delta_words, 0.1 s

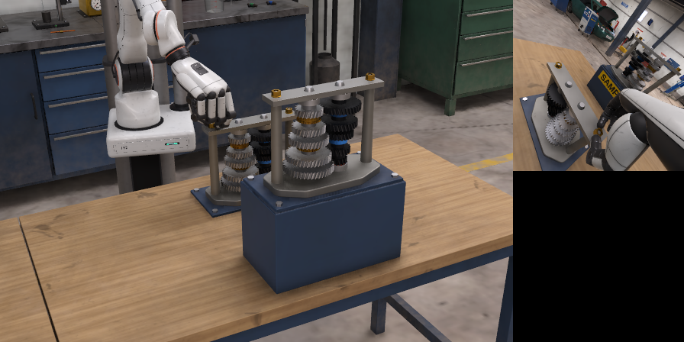R -133 656 1668, 0 100 0, 82 0 -57, 8, tips 26 45 155, 25 85 157, 9 64 101, -14 58 91, -30 57 82. Base. Camera 1676, -1 43 91, 100 2 0

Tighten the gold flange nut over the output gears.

R right 0 open 3t492499500i506501500m500500500r500500500l500500500 B500500500
